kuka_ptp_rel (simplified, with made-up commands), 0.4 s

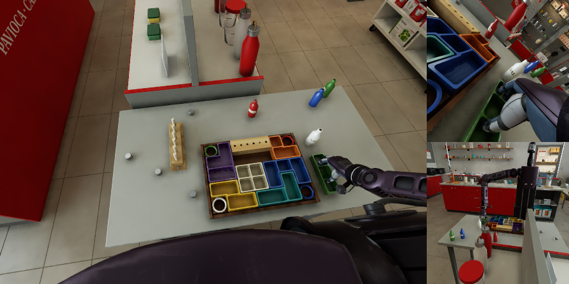R joints 6 82 -71 90 120 13 -33, 296 -450 23, -1 0 -100, 100 0 -1, 48, tips 14 10 107, 21 71 106, 2 71 106, -8 34 55, -18 33 50. Torso joints 846. Base. Camera 114 -13 699, 48 -7 -88, -15 -99 0

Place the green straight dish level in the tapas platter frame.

PTP_REL {A1 -17.22, A2 -1.94, A3 20.70, A4 -0.26, A5 6.36, A6 -3.11, A7 -9.84}
GRIP(33.3)
SET_torso({t1 1.5})
